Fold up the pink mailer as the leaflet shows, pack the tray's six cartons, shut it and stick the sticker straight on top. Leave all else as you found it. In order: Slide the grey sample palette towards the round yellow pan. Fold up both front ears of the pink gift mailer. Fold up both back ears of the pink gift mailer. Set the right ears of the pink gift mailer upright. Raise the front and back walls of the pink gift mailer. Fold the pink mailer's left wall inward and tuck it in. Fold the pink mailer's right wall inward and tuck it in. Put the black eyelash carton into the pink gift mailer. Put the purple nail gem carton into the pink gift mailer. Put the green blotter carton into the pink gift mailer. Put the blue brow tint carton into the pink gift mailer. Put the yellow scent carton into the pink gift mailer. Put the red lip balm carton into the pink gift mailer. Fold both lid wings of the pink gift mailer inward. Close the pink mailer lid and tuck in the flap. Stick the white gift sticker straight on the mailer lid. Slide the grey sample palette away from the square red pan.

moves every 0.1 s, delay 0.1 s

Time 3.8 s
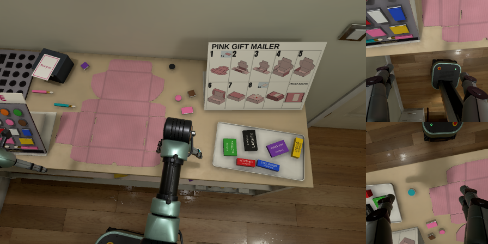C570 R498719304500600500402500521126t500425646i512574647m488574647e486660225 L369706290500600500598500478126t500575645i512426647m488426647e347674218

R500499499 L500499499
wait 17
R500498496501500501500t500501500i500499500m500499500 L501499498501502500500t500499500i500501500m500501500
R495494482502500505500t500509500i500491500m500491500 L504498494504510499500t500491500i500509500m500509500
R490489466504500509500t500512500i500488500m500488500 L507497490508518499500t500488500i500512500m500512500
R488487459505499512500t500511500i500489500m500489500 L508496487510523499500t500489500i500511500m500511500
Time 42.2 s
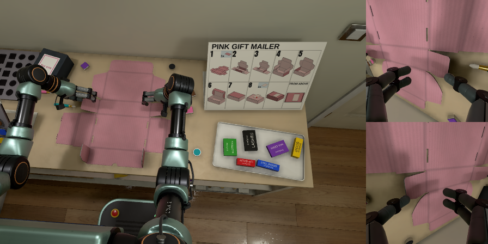C570 R474735359455589513411455503061t500460637i512537638m488538638e494685271 L403735364547588506412546513062t500541637i512462638m488462638e372684281

L505501498
Lt500492499
hold
Lt500492500
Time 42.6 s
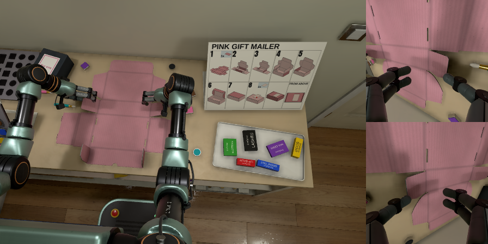C570 R474734359456589513411455503059t500461637i512537638m488538638e494685272 L403735364546588506412545513060t500539636i512462638m488462638e373684281

hold
hold
R503507499497500504500 L499509499496500496500t500493500
R509514499494500506500 L493516500493501495500
R511517500494500504500t500504500 L491518501493501496500t500496500
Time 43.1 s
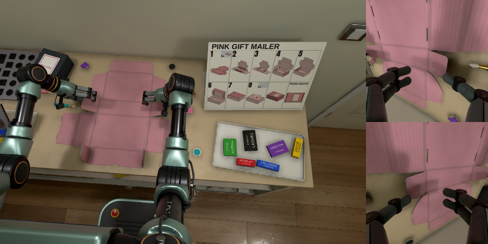C570 R474735359454588512411454503058t500462637i512537638m488538638e495684272 L402735364547588504412547513058t500537637i512462638m488462638e372684282

R512513501496501502500t500497500 L490513502495500499500t500504500
R509511498497501501500t500495501 L492512501497499500500t500506500
R506509497498500500500 L494509500498500500500
R500505499 L499506499499500500500
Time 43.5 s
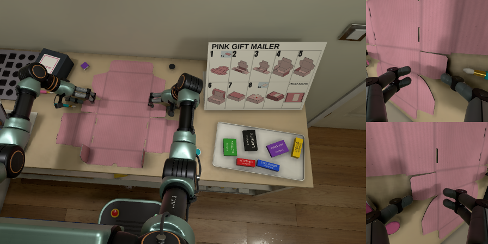C570 R479742359450587505414450508057t500464637i512537638m488538638e499681276 L399743365550587496414550509056t500535637i512462638m488462638e369679288

R495501500t500499500 L504501499t500502500
R493500499 L507500498
R493500499 L507500498t500501501
R493501499 L508500498
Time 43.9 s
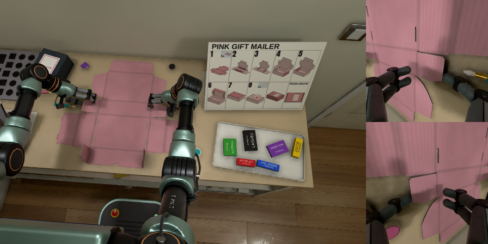C570 R478744359451587504413450508059t500462637i512537638m488538638e498680277 L400744365550587496414550508059t500539636i512462638m488462638e370678289

R493500499 L508500498
R496497500 L505497498
R498493500 L503493498
R499490500t500499500 L502491498
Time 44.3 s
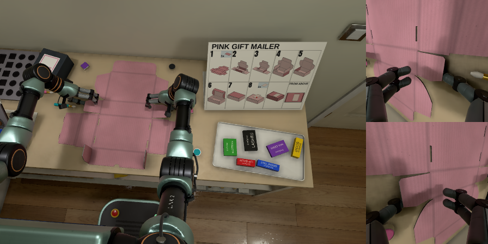C570 R475744359451587504413451508059t500461637i512537638m488538638e497680278 L402744365550587496414550508060t500539637i512462638m488462638e372679288

R499489498 L501490498
R498488498 L501489498
R497488499 L502488499
R498492500t500501500 L502492499
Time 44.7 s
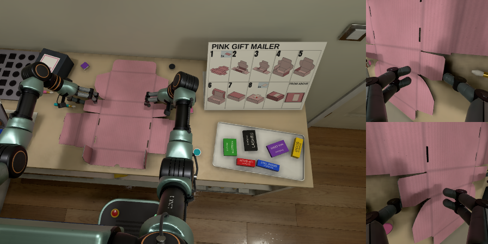C570 R475740359451587505414450508061t500460637i512537638m488538638e497681277 L403740364550587496414550508060t500540638i512462638m488462638e372680287

hold
R500498499t500502500
hold
Lt500499499
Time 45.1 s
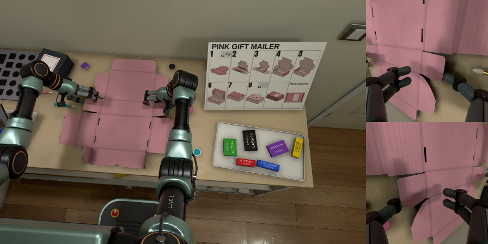C570 R474738359451587504414450508061t500460637i512537638m488538638e496681277 L403739364550587496414550508060t500540638i512462638m488462638e372680287

Rt500502500
Lt500498499
hold
R500498499 L500498499
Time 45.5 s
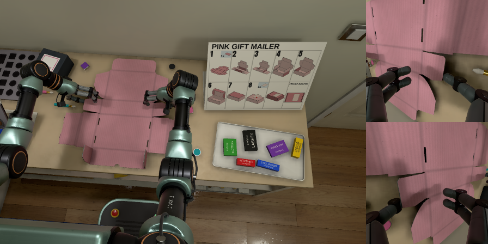C570 R474738359451587504414450508060t500461637i512537638m488538638e496681277 L403739364550587496414550508060t500539637i512462638m488462638e372680287

Lt500499500
hold
hold
R503503498t500500499i500495493m500495493 L499501498i500505493m500505493
R506507497t500500499 L499502498t500500501
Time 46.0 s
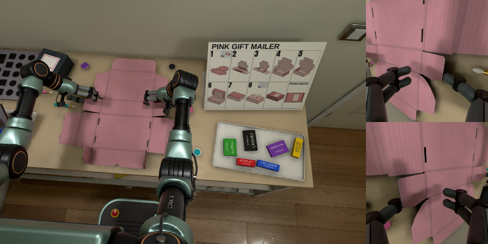C570 R474738359451587504414450508059t500461637i512537638m488538638e496681277 L403738364550587496414550508060t500539637i512462638m488462638e372680287

R507510496t500499500i500496494m500495494 L499503498i500505494m500504494
R507509497i500496497m500495497 L500503498t500499499i500500501m500499500
R507509497t500500501i500495499m500495499 L499503498t500495498i500501501m500501501
R507509497 L500503497t500498497i500502499m500503499
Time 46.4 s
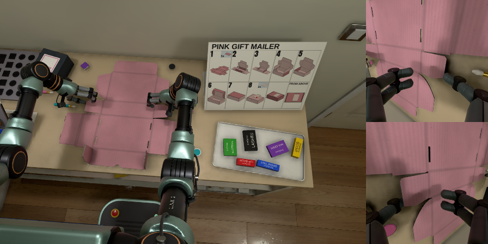C570 R477742358450587504414450508054t500460637i512532631m488532631e498681276 L403740364550587496414550508054t500539637i512468632m488467632e372680287

R503506498t500501500i500495500m500495500 L502501498t500495493m500503498
R499503499i500495500m500495500 L505499498t500496494
R496502499i500495500m500495500 L506499498t500496497i500502498m500502498
R495502499i500495500m500495500 L506499497t500499499i500500499m500500499
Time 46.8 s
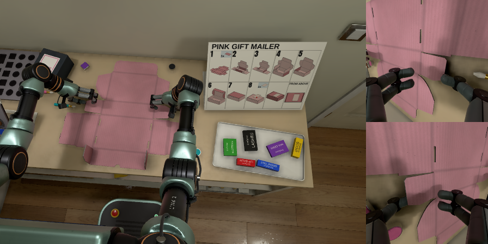C570 R479744358451587505413451508046t500463636i512526630m488526631e499681277 L404741364550587496414550508046t500533631i512470631m488470631e372680287

R494501498i500495500m500495500 L507499498t500500501i500502499m500502499
R493499498i500495500m500495500 L509498498t500497500i500504499m500504499
R493499498i500495500m500495500 L510497497t500501500i500500501m500500501
R493498499i500495500m500495500 L509497497t500496498i500501500m500501500
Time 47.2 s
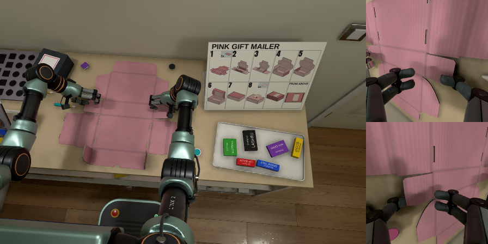C570 R477744358451587505413451508041t500462637i512520630m488520631e498681277 L407741363550587496414550508043t500531630i512472630m488472630e374681286

Ri500495500m500495500 L506498498t500501499i500497501m500497501
Ri500495500m500495500
Ri500495500m500495500
Ri500495500m500495500
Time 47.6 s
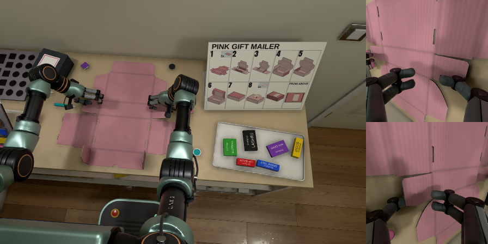C570 R475744358451587504413451508036t500461637i512514630m488515631e497681277 L409740362550587496414550508043t500530629i512471630m488471630e376681285

Ri500495500m500495500
Ri500495500m500495500
Ri500495500m500495500
Rt500501499i500500499m500499500
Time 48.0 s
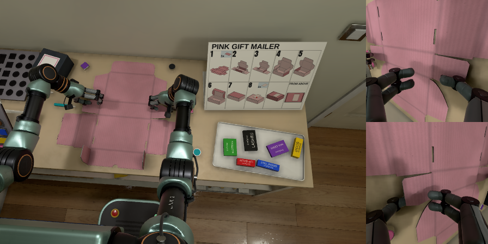C570 R475744358451587504414450508030t500461637i512509631m488509631e497681277 L409740362550587496414550508044t500531629i512470630m488470630e376681285

Rt500508493i500499499m500499499
Rt500511491i500497498m500497497
Rt500513491i500495497m500495496
Rt500508495i500495497m500495497
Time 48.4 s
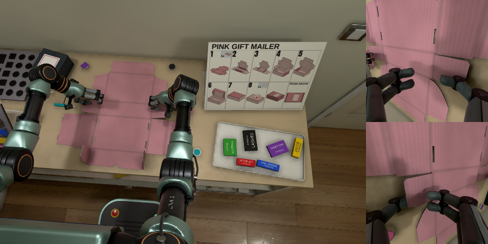C570 R475744358451587504414450508021t500468632i512506630m488506630e497681277 L409740362550587496414550508044t500531629i512470630m488470630e376681285

Rt500504499
Rt500507498i500492499m500492499
Rt500507498i500492499m500492499
Rt500508498i500493500
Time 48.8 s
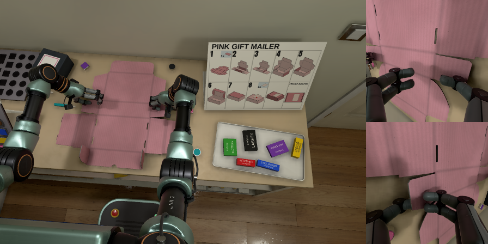C570 R475744358450587504414450508008t500476628i512501627m488501627e497681277 L409740362550587496414550508044t500531629i512470630m488470630e376681285

Rt500508498
Rt500507499i500497499m500497499 L502498498500500499500t500503501i500496502m500496502
R499499498t500502499i500499499m500499499 L511496497500500494500t500506507i500495506m500495506
R497499498500500500500t500499499i500501499m500501499 L520495495500500488500t500506507i500495506m500495506
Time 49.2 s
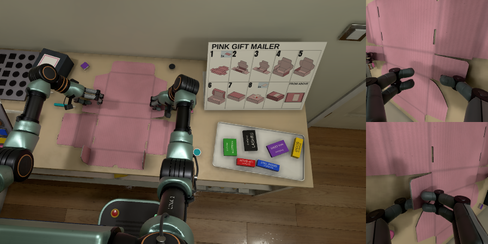C570 R475744358450587504414450508004t500478629i512498629m488498629e497681277 L410740362550586496414551508046t500532629i512469631m488469631e376681285

R496499497t500497499i500502499m500502499 L524494494499500485500i500495505m500495505
R496498498t500496499i500504499m500504499 L524494494499501485500i500497503m500497503
R496497498t500495500i500505500m500505500 L520498495499500487500t500502502
R496497498t500491500i500516501m500516501 L514504496499500489500t500501500
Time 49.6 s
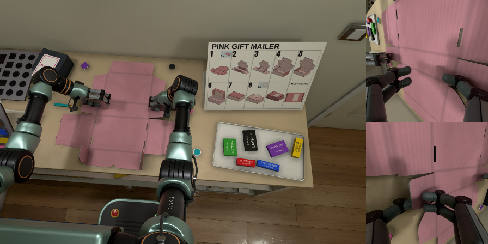C570 R474744358450587504414450508008t500475628i512500628m488500628e496682276 L420738360566575494426566508058t500538636i512463638m488463637e376682285

R496497497t500485506i500526502m500527502 L508509497499500491500
R495496497500500501500t500477515i500530509m500530509 L504511499500500493500t500500499
R491491497t500477516m500521507 L501507499
R487485497500500502500t500487511i500513506m500513506 Lt500502501
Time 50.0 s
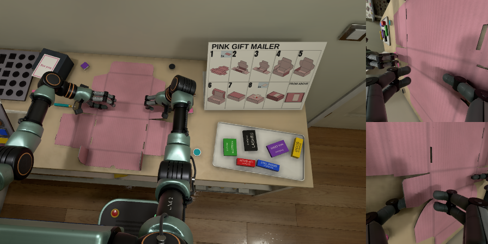C570 R472743357450586504414450508048t500459635i512523631m488524631e495682275 L424741360576565493435576507059t500537636i512462638m488462638e376680287

R485484498500500504500t500499505i500507503m500507503
R484484500501500506500t500503502 L501503497t500504502
R483484500501500508500t500506501
R482485500501500510500t500510498 Lt500505502
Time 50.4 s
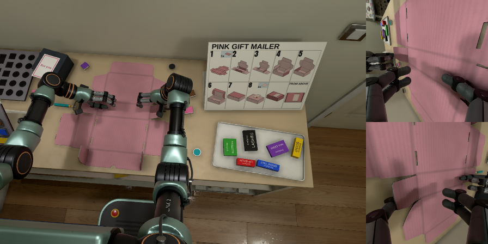C570 R466736357446584505417445508074t500446646i512537638m488537638e493683274 L424741360576565494435576507057t500536636i512462638m488462638e376680287

R480490500501500513500t500511498 Lt500505501
R478499500501500514500t500512497 Lt500506501
R480508500501500514500t500509498
R483515500501500513500 Lt500506501
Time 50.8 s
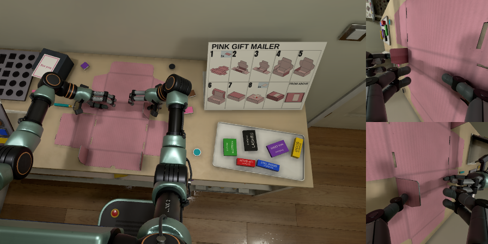C570 R458732357432573506427432507065t500455645i512538638m488538638e493683274 L424741360575565494435576507058t500537637i512462638m488462638e376680287

R489520500500500508500 Lt500506501
R494520500500500503500t500500501
R497512500t500498501
Rt500493502 Lt500506500
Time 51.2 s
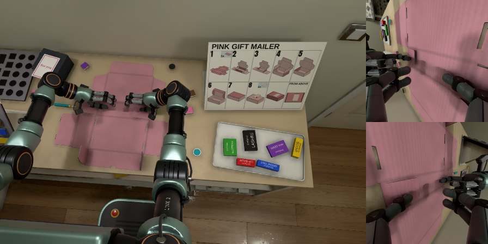C570 R452739357423564507436423506055t500465643i512538638m488538638e493681276 L424741360575565494435576508059t500538638i512462638m488462638e376680287

R498505498t500488502
Rt500486502
Rt500485502 L498502498499500500500
R498506498t500483503 L488490498500501505500
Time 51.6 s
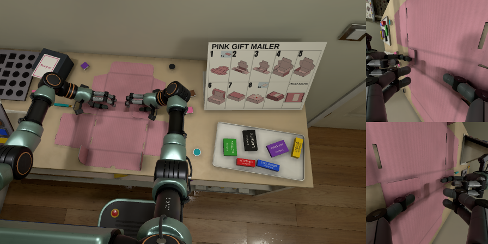C570 R452740358424564507436423506053t500467642i512538638m488538638e493681277 L425741360575565494435576508060t500539637i512462638m488462638e376679287

R498507499t500482503 L477477499500501511500
R498507498t500480503 L466478503501501514500t500499500
Rt500479502 L456492507501501514500t500496500
Rt500479502 L452503510501500514500
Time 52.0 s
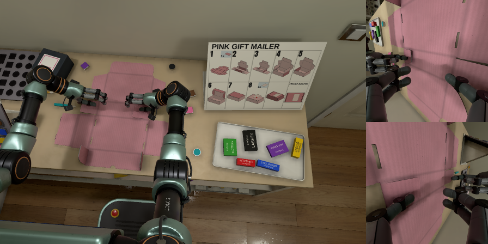C570 R452739358424564507436424506054t500466642i512538638m488538638e493681277 L413734360563577494424564510064t500542637i512462638m488462638e374682284

Rt500478502 L454508510501500514500
Rt500477501 L467513506501500511500
Rt500476501 L484519503500500506500
Rt500475501 L499519500500500503500
